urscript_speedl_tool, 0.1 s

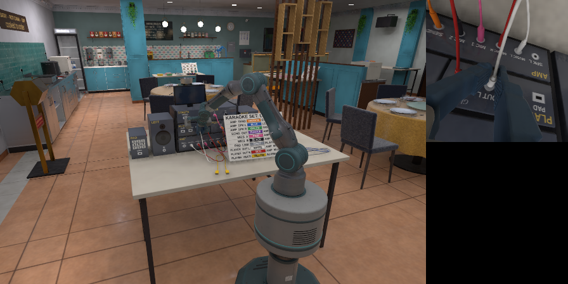R -99 564 1654, -21 77 61, -95 0 -32, 10. Base. Camera 1511, 0 36 93, 100 1 0

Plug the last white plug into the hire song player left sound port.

speedl(in_tool([-0.010, 0.000, 0.012, 0.00, 0.00, 0.00]), a=5)
rq_move(255)
set_base([0.000, 0.000, 0.00])
